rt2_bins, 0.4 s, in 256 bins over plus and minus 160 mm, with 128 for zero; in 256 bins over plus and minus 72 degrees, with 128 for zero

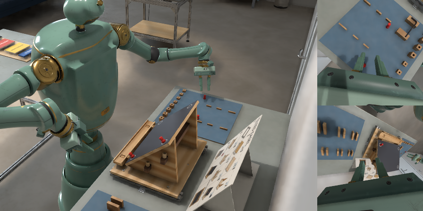R 393 -373 315, 20 52 -83, -67 69 27, 32. L 428 515 88, 31 -40 -86, -82 -57 -4, 29. Base. Camera 995 -966 1037, -41 71 -56, 86 52 2

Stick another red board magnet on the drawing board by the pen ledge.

0 128 128 128 128 128 128 181 125 150 107 127 130 131 187 128 128 128
